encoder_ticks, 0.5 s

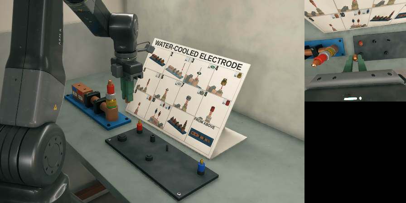R joints -29 32 93 0 55 39, 489 166 139, 0 0 -100, -17 -99 0, 15. Torso joints 489. Base. Camera -155 -508 555, 68 60 -42, 66 -75 0
1713,2414,3102,2045,2675,2496,15,489,0,0,2048

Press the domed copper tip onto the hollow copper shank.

1630,2429,2944,2048,2817,2577,0,489,0,0,2048
